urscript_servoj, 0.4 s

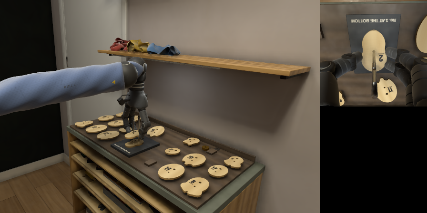R joints 34 7 19 66 -31 -100 -60, 911 -441 77, 2 0 -100, 33 94 0, 46, tips 0 -34 176, 15 33 178, -15 34 178. Torso joints 946. Base. Camera 199 -949 441, 84 47 -28, 50 -86 4
servoj([0.5945, 0.1140, 0.3321, 1.1507, -0.5349, -1.7512, -1.0480])
rq_move(179)
set_thumb([0.000, -0.034, 0.176])
set_index([0.015, 0.033, 0.178])
set_middle([-0.015, 0.034, 0.178])
set_torso([0.946])
set_base([0.000, 0.000, 0.0000])

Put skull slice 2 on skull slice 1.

servoj([0.5828, 0.1305, 0.3062, 1.1048, -0.5289, -1.6858, -1.0371])
rq_move(204)
set_thumb([0.000, -0.020, 0.172])
set_index([0.015, 0.022, 0.175])
set_middle([-0.015, 0.023, 0.175])
